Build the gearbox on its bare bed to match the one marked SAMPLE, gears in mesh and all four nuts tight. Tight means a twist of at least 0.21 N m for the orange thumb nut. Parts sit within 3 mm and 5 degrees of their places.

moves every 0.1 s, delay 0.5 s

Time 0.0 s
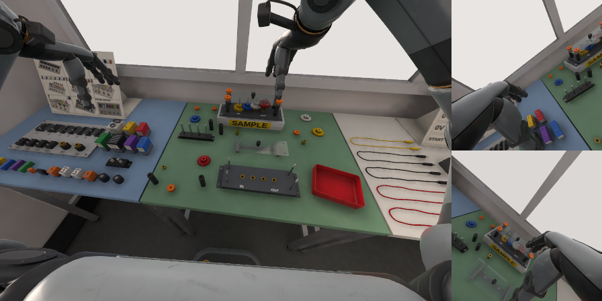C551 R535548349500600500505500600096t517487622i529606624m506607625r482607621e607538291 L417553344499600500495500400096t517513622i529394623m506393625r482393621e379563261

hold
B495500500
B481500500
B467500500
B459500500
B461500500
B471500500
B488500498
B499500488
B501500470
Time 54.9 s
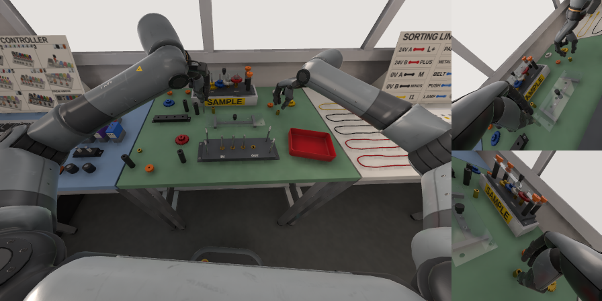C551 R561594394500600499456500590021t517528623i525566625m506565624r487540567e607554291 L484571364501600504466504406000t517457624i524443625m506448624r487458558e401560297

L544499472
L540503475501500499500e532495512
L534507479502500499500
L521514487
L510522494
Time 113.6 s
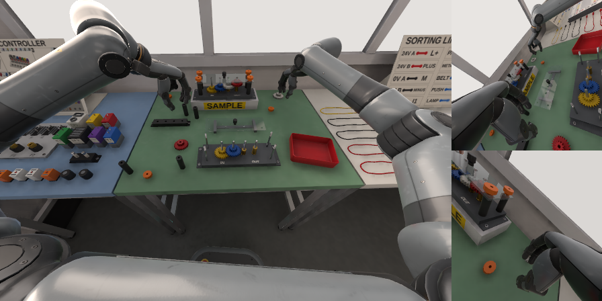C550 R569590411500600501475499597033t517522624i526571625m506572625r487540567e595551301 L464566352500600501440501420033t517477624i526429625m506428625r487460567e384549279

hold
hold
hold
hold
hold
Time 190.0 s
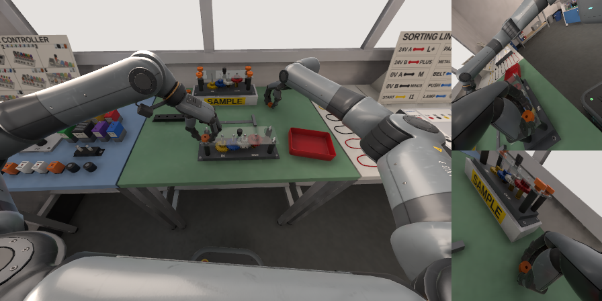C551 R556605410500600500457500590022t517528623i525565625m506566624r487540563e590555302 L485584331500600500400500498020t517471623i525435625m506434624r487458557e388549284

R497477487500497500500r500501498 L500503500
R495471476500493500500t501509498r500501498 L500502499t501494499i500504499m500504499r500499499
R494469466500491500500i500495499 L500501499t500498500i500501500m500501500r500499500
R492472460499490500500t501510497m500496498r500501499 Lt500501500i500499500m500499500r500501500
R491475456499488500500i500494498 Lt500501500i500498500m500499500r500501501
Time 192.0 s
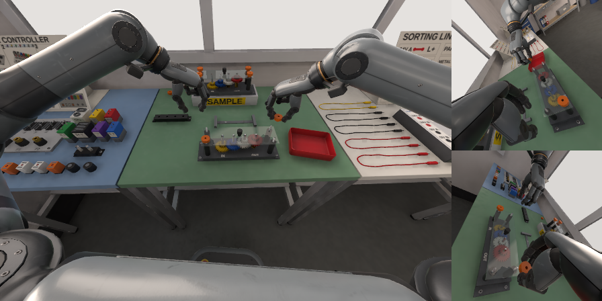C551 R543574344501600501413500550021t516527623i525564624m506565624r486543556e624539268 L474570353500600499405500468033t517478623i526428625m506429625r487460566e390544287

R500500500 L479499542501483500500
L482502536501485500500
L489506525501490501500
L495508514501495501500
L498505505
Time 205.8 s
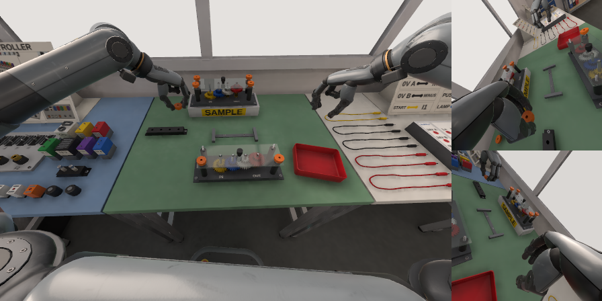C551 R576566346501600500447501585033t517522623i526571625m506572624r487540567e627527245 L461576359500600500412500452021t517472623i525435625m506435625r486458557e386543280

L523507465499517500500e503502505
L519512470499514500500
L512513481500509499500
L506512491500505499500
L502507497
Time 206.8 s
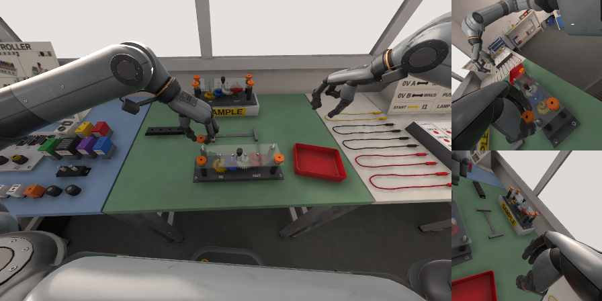C551 R576566346501600500447500585033t517522623i526571625m506572624r487540567e627527245 L484580325500600500400500507021t517472623i525435625m506435625r486458557e386546281

L500509500
L500507500
L500504500
L500502500
hold
hold
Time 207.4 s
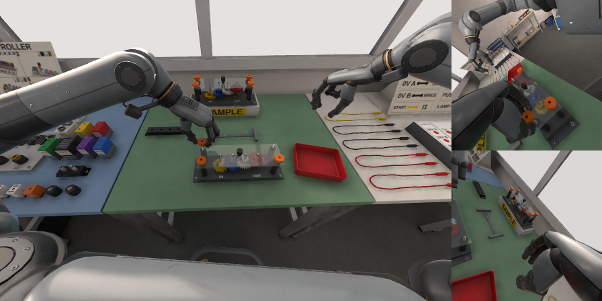C551 R576566346501600500447500585033t517522623i526571625m506572624r487540567e627527245 L484582324500600500400500508021t517472623i525435625m506435625r486458557e386546281

L500501500
L500503500
L500503500
L500503500t502493499i500504499m500504499
Lt500498500i500501500m500501500
Lt499500500i500499500m500499500
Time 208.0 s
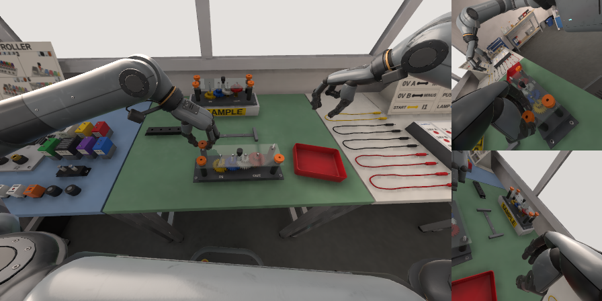C551 R576566346501600500447500585033t517522623i526571625m506572624r487540567e627527245 L484584324500600500400500508021t517472623i525435625m506435625r486458557e386547281

Lt499501500i500498500m500498500
Lt500501500i500498500m500498500
Lt500502500i500497500m500497500
Lt500504500i500496500m500496500
hold
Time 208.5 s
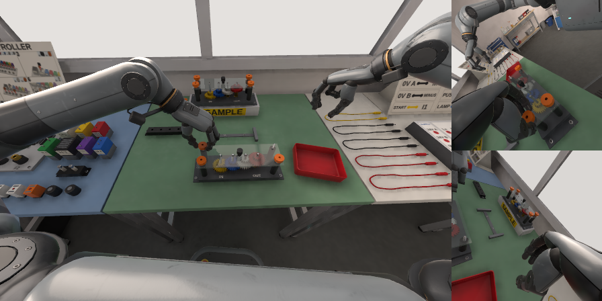C551 R576566346501600500447500585033t517522623i526571625m506572624r487540567e627527245 L484586324501600500400501508022t517473624i525435625m506435625r486458557e386548281

Lt500502500i500497500m500497500r500501503
Lr500502506
Lr500502507
Lr500501506
L500499500r500500504
L500493500r500500503
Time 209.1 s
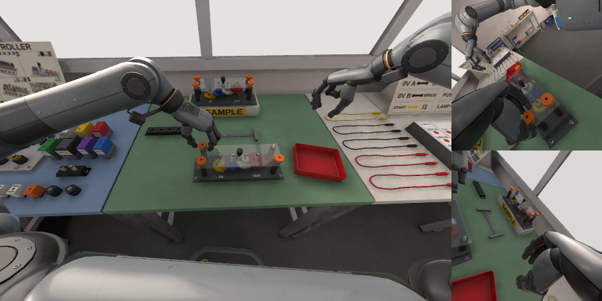C551 R576566346501600500447500585033t517522623i526571625m506572624r487540567e627527245 L484586324500600500400500508031t517478624i526430625m506430625r486458557e386548281

L500485501500499500500
L497480507500497500500
L494479515500494500500
L489481528500488500500
L485482540500484500500
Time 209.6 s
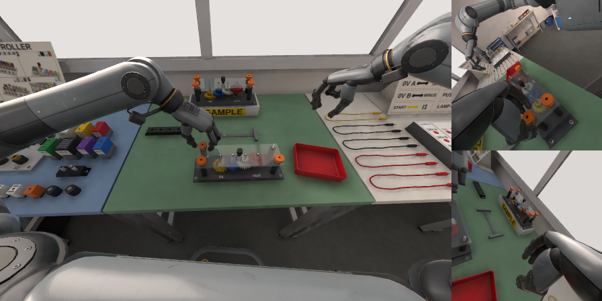C551 R576566346501600500447500585033t517522623i526571625m506572624r487540567e627527245 L484585324500600500400500508033t517478624i526429625m506428625r487460565e386548281

L483484546500482500500
L483487547500481500500e505494507
L482490547500481500500
L482491547500481500500
L482493547501481500500
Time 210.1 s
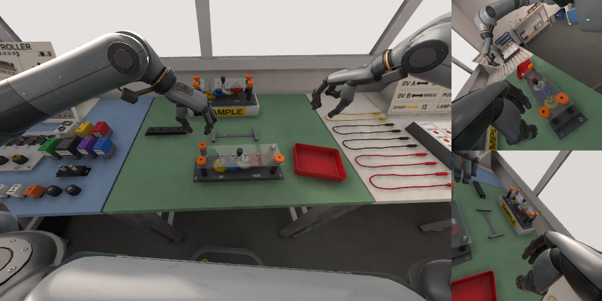C551 R576566346501600500447500585033t517522623i526571625m506572624r487540567e627527245 L480575334500600500400500494033t517478624i526429625m506428625r487460567e387545282

L482495548501481501500
L483496547501481501500
L483498547501481500500
L483500547501481500500
L483502547501481500500e516497515
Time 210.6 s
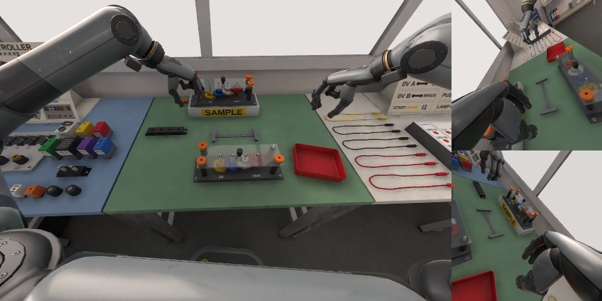C551 R576566346501600500447500585033t517522623i526571625m506572624r487540567e627527245 L470569359501600499408500460033t517478624i526429625m506428625r487460567e390543287

L482506547501481501500
L482509547501481501500
L483515547501481500500
L484521546501481500500
L486531540501484501500
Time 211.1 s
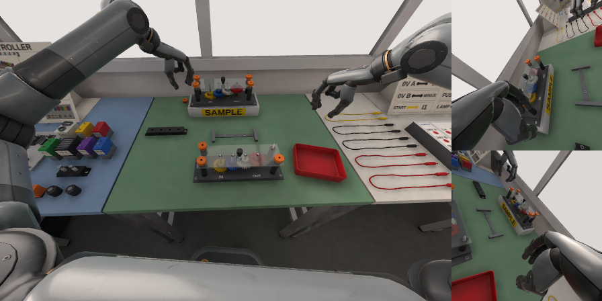C551 R576566346501600500447500585033t517522623i526571625m506572624r487540567e627527245 L461568385501600499428500430033t517478624i526429625m506428625r487460567e397544295

L489540532501487501500
L493544519501492501500
L497542508502497501500
L499531502
L499519500
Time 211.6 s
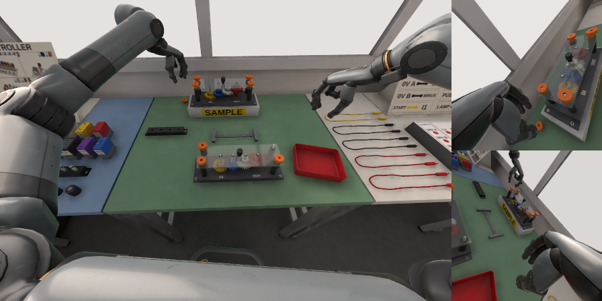C551 R576566346501600500447500585033t517522623i526571625m506572624r487540567e627527245 L451576410501600498457499410033t517478624i526429625m506428625r487460567e410544305

L500509500
hold
hold
hold
L501502500e500498501
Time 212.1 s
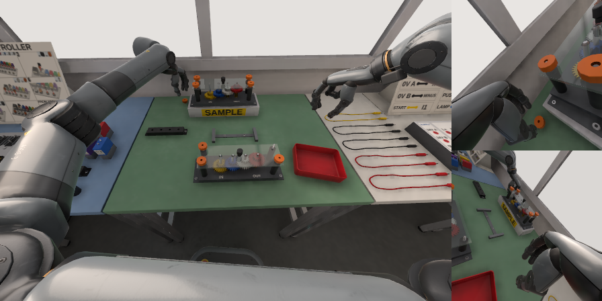C551 R576566346501600500447501585033t517522623i526571625m506572624r487540567e627527245 L448596417500600500466500406033t517478624i526429625m506428625r487460567e417552308

L502506500e500500500
L502512500e500503499
L502517501
L501518501
L501516500
L500512500500499500500
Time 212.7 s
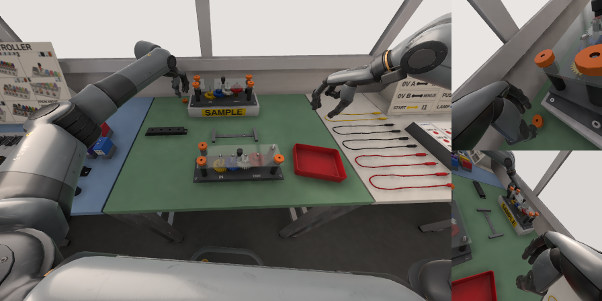C551 R576566346501600500447501585033t517522623i526571625m506572624r487540567e627527245 L449597417500600500466500406033t517478624i526429625m506428625r487460567e417553308

L499507500
hold
hold
Lt500497500i500504500m500504500
Lt500495500i499506500m500506500
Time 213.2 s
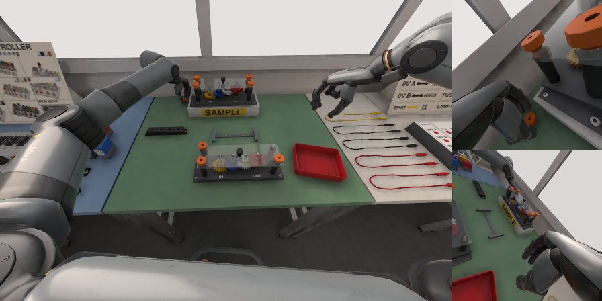C551 R576566346501600500447500585033t517522623i526571625m506572624r487540567e627527245 L449605417500600500466500406033t517478624i526429625m506428625r487460567e418556308

L500500499t500495500
Lt500495500i499506500m500506500
L500500500t500499500
Lt501497499i500503499m500502499
Lt501492498i500503498m500502498r500500497
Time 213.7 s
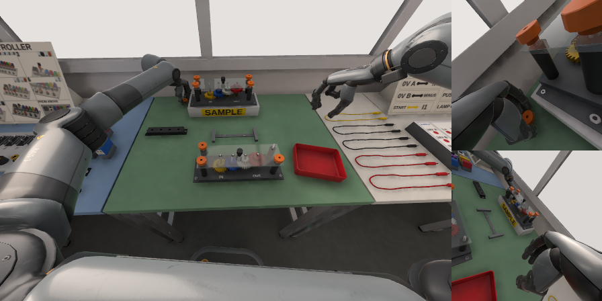C551 R576566346501600500447500585033t517522623i526571625m506572624r487540567e627527245 L449607418500600500466500406030t517477624i526430625m506430625r487460567e418557308

Lt501488497i500504498m500503498
Lt501490498r500500497
Lt501490498i500506499m500505499r500500497
Lr500500497
Lr500500497
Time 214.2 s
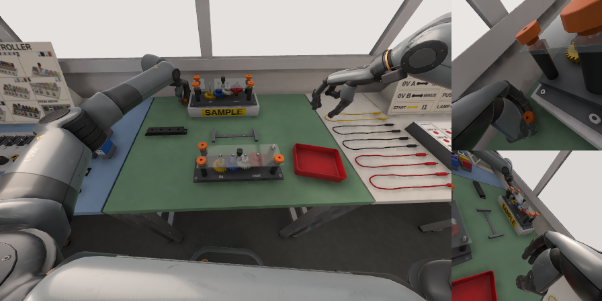C551 R576566346501600500447500585033t517522623i526571625m506572624r487540567e627527245 L449607417500600500466500406022t517474624i525436625m506435625r487460567e418557308

Lr500500497
L500499500
L500493500r500499497
L500484500
L500470499
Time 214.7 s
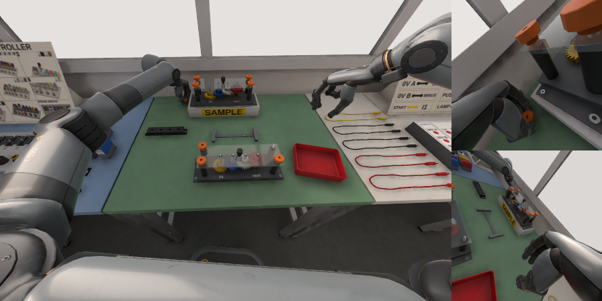C551 R576566346501600500447500585033t517522623i526571625m506572624r487540567e627527245 L449607417500600500466500406021t517472623i525435625m506435625r487460561e418557308

L500458499t500490497r500499499
L501451499
L503448497
L508450491e496478498
L515453484e492479496
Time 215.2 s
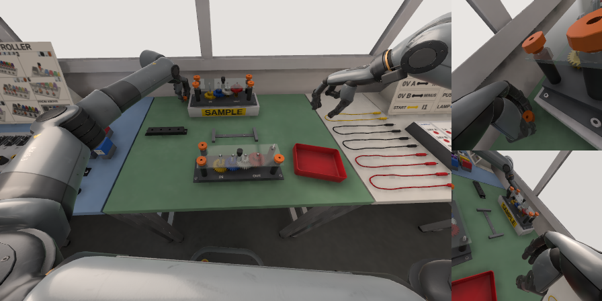C551 R576566346501600500447501585033t517522623i526571625m506572624r487540567e627527245 L449603417500600500466500406021t517472623i525435625m506436625r487459557e418556308

L522461477e490484495
L528469471
L533477467
L535485464
L536491463
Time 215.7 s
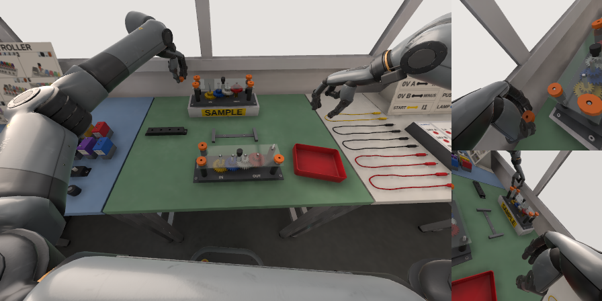C551 R576566346501600500447501585033t517522623i526571625m506572624r487540567e627527245 L452577415500600500467500406020t516472623i525435625m506435625r487458557e416546308

L537495463
L537498463
L538501463e499497499
L537503463
L537504463499501500500
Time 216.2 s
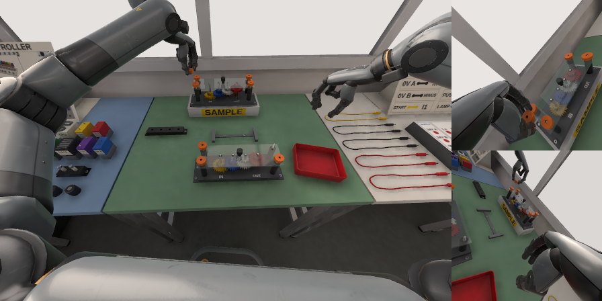C551 R576566346501600500447501585033t517522623i526571625m506572624r487540567e627527245 L469562398500600501467501406020t516472623i525435625m506435625r487458557e410540305

L537507463
L537508463
L536509463
L536510463
L536511464
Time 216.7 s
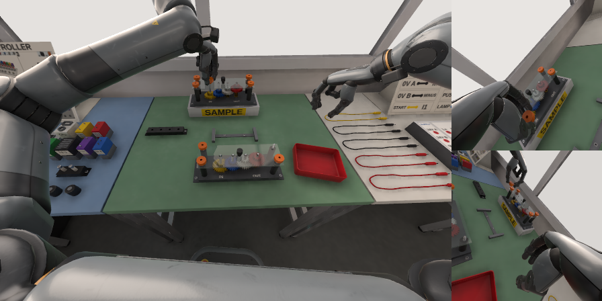C551 R576566346501600500447501585033t517522623i526571625m506572624r487540567e627527245 L489562378500600501467501406020t516472623i525435625m506435625r487458557e409539304

L537511464e523498510
L537512464
L536514464
L535515464
L534515465t502491498r500499500
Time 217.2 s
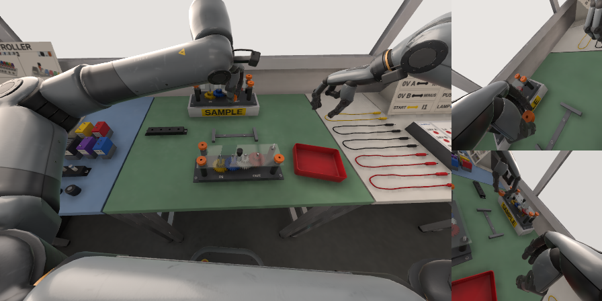C551 R576566346501600500447501585033t517522623i526571625m506572624r487540567e627527245 L510567357500600500466500406020t516472623i525435625m506435625r487458557e415541308

L531515469
L526514473500500500500
L518511481
L510507489
L504503495
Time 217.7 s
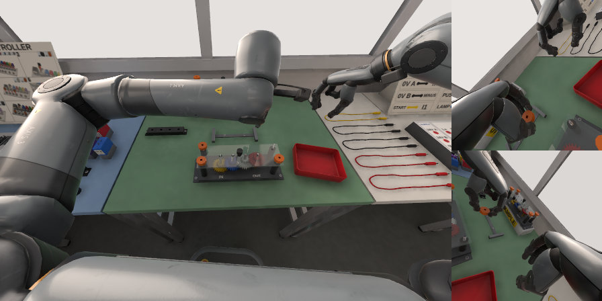C551 R576566346501600500447501585033t517522623i526571625m506572624r487540567e627527245 L530574338501600500466500406020t516472623i525435625m506435625r487458557e428542313

L501501499
hold
hold
L499501500t500491498m500505498
L499504500500500501500
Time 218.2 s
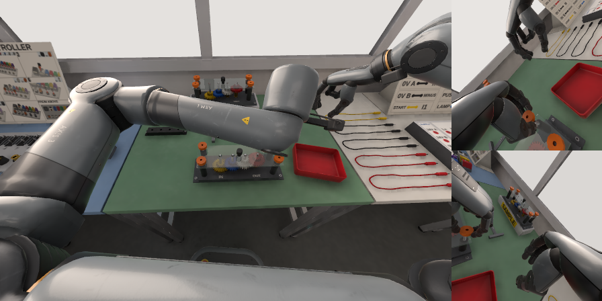C551 R576566346501600500447500585033t517522623i526571625m506572624r487540567e627527245 L540580327501600500466500406020t517472623i525435625m506436625r486457557e441544316

L499507500
L500509500
L500507500
L500505500
hold
hold
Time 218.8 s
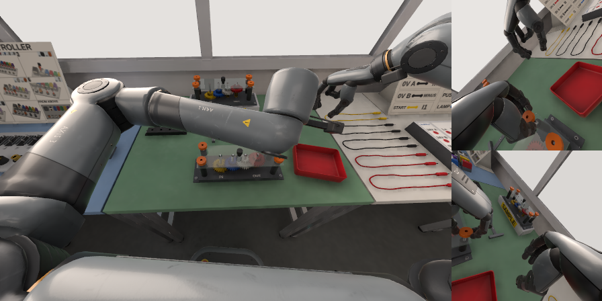C551 R576566346501600500447500585033t517522623i526571625m506572624r487540567e627527245 L540581327500600500466500406020t517473623i525436625m506436625r486457557e441545316

hold
L500501500
L500502500
L500503500
L500503500t500493499i500504499m500503499
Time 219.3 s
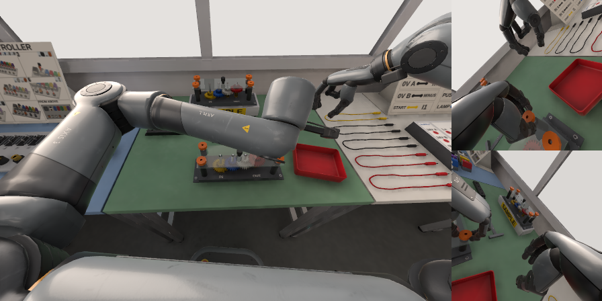C551 R576566346501600500447500585033t517522623i526571625m506572624r487540567e627527245 L540584327500600500466499406020t517473623i525436625m506436625r486457557e441546316

Lt500498500i500501500m500501500
Lt500501500i500499500m500499500
Li500498500m500498500
Lt500501500i500498500m500498500
Lt500502500i500497500m500497500
Lt500504500i501494500m500494500r500501501
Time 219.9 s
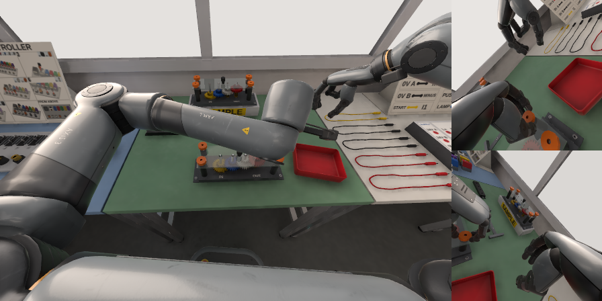C551 R576566346501600500447500585033t517522623i526571625m506572624r487540567e627527245 L540585327500600499466499406021t517474624i525436625m506436625r486457557e441547316

Lt500504500r500501505
Lt500502500i500497500r500503507
Lr500502507
Lt500499500r500501505
Lr500500503
Lm500501500
L500494500r500500501e500493501
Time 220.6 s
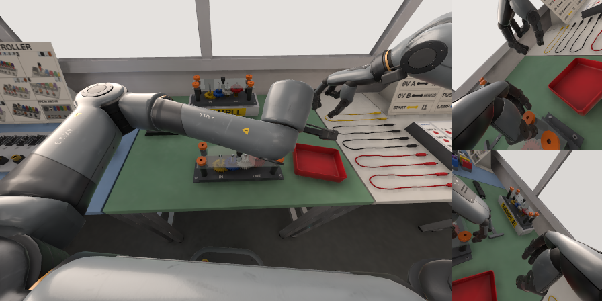C551 R576566346501600500447500585033t517522623i526571625m506572624r487540567e627527245 L540585327500600500466499406032t517478624i526429625m506429625r487458558e441547316

L500486499
L500477499
L500472499
L499476500
L500484500
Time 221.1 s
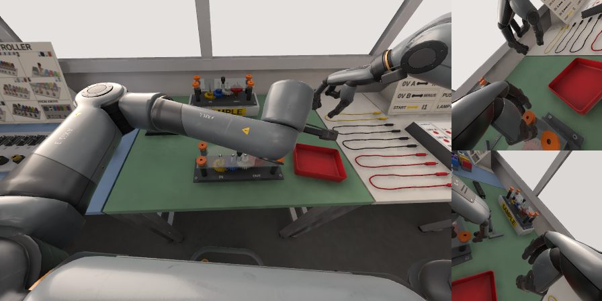C551 R576566346501600500447500585033t517522623i526571625m506572624r487540567e627527245 L540585327500600500466499406033t517478624i526428625m506428625r487460566e441547316

L500493500
L500498500
hold
hold
R500499500 L500499500
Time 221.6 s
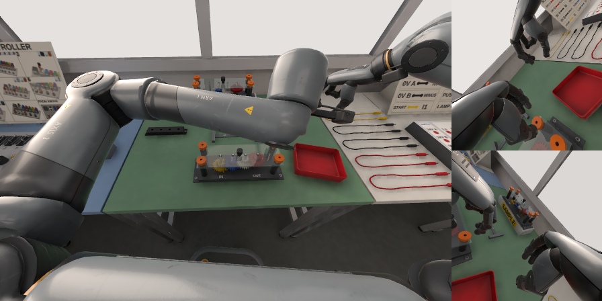C551 R576566346501600500447500585033t517522623i526571625m506572624r487540567e627527245 L540574327500600500466500406032t517478624i526429625m506429625r487460566e442541316

R500496500e500495500 L500496500e499495500
R500491500e500490500 L500491500e499489500
R500486499e500486500 L499486500e499485500
R500482499e500482500 L499482499e499483500
R499478500e500479500 L500479499e500480500
R499475500e500479501 L500475500e501477500
R500473500e500478501 L500473500e500476500
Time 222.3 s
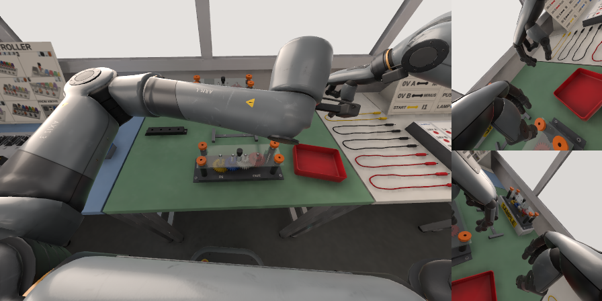C551 R576566346501600500447501585033t517522623i526571625m506572624r487540567e627527245 L540572327500600500466499406032t517478624i526428625m506429625r487460566e442540316

R500476500e500477500 L500476500e500477500
R500477500e500478500 L500478500e500478500
R500478500e500479500 L500479500e500479500
R500479500e500479500 L500478500e500479500
R500479500e500479500 L500478500e500479500
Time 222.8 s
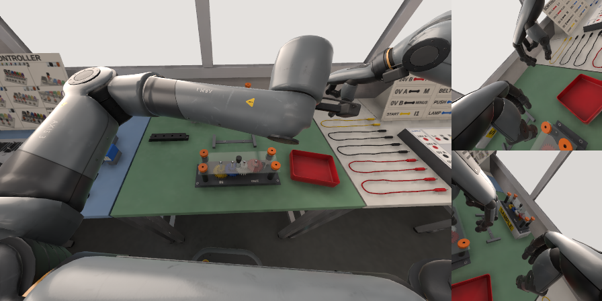C551 R575565346501600500447500585033t517522623i526571625m506572624r487540567e627527245 L540571327500600500466500406032t517478624i526429625m506429625r487460566e442540316

R500480500e500479500 L500480500e500479500
R500479500e500479500 L500479500e500479500
R500480500e500479500 L500480500e499479500
R500479500e500479500 L500479499e500479500
R500478500e500479500 L500478499e500479500
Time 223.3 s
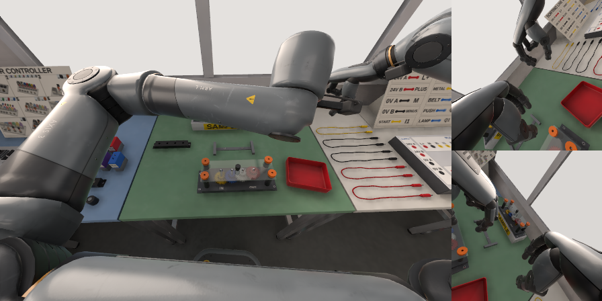C551 R576564346501600500447500585033t517522623i526571625m506572624r487540567e627527246 L540570327500600500466500406032t517478624i526429625m506429625r487460566e442539316

R500479500e500479500 L500479500e499480500
R500480499e500479500 L500480500e499480500
R499480500e500479500 L499480500e499479500
R499479500e500479500 L500480500e499479500
R500478500e500480500 L500479500e500480500
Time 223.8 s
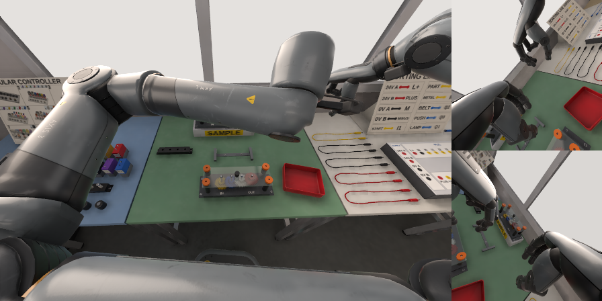C551 R576564346501600500447501585033t517522623i526571625m506572624r487540567e627527246 L540571327500600500466500406032t517478624i526429625m506429625r487460566e442539316

R500480500e500480500 L500480500e500480500
R500481500e500480500 L500481500e499481500
R500481500e500480500 L500480500e500481500
R500480500e500480500 L500480500e500480500
R500481499e500480500 L500481500e499480500
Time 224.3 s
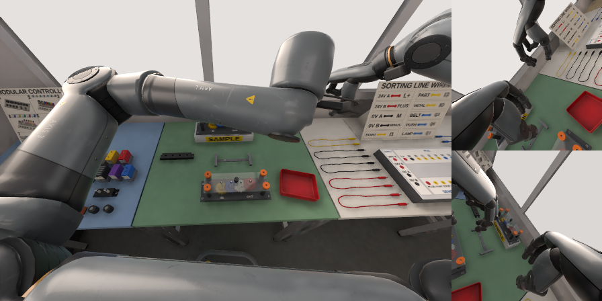C551 R575564346501600500447500585033t517522623i526571625m506572624r487540567e627527246 L540571327500600500466500406032t517478624i526429625m506429625r487460566e442539316

R500483499e500480499 L499484500e499481500
R500488500e500483499 L499488499e499485500
R499492500e500490500 L500492499e499491500
hold
R500499500 L500499501
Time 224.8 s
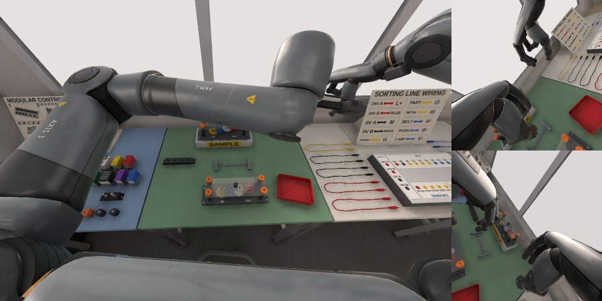C551 R576564346501600500447501585033t517522623i526571625m506572624r487540567e627527246 L540571327500600500466500406032t517478624i526429625m506429625r487460566e442539316

hold
hold
hold
R496501501500501500500t500501500i500499500 L495500502500499500500
R492506503500503500500i500499500 L489503505500498500500
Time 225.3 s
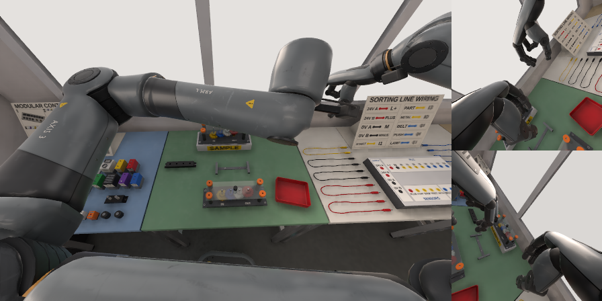C551 R575566346501600500447500585033t517522623i526571625m506572624r487540567e627527245 L540572327500600500466500406032t517478624i526429625m506429625r487460566e442540316

R486520505500505500500i500500501 L480515510500497500500
R481533505500506500500i500501500 L472528513500496500500
R477541503500507500500 L467536513500496500500
R477545501501507500500t500499500 L466540511500496500500
R477547497501507500500 L466542507500495500500e468519489
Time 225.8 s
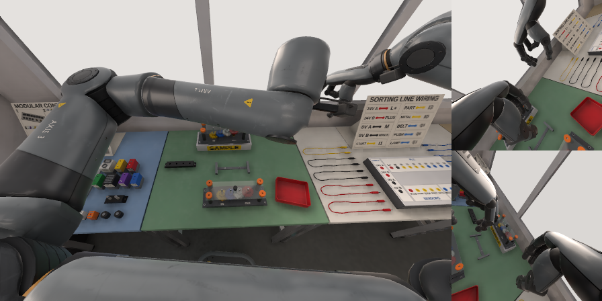C551 R574566346500600500448500586032t517522623i526571625m506572624r487540567e627527246 L539572328500600500467500406032t517478624i526429625m506429625r487460566e441540316

R478547493500507500500 L467542504501495500500e468517487
R479546491500507500500 L468543501501495500500e472517486
R479546489501507500500 L468543499500496500500e472517484
R479546487501506500500 L468543497500496500500e474516483
R479546485501506500500 L468544495500495500500
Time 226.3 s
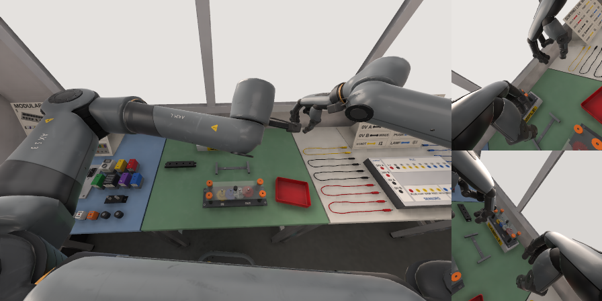C551 R564586347501600500459501591032t517523623i526571625m506572624r487540567e628535252 L523590333500600500474500403032t517478624i526429625m506429625r487460566e427548312

R481545483501506500500 L469544492500495500500
R481544482500506500500 L470544490500496500500
R482544481500506500500 L470544488500496500500
R483543481501505500500 L471543487500496500500e483513480
R485539482501504500500 L475540487500497500500e487511483
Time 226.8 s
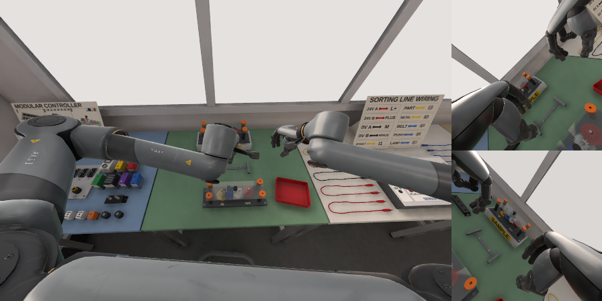C551 R552612342500600500471500596033t517522623i526571625m506572624r487540567e627550258 L505613333500600500483500402032t517478624i526429625m506429625r487460566e411558304

R488533485500503500500 L480535489500498500500e491511485
R493524490500502500500 L488525493e495509490
R497516495500501500500 L494516496500499500500e499505496
R499511498 L498511499e501504499
R500507499 L499507500
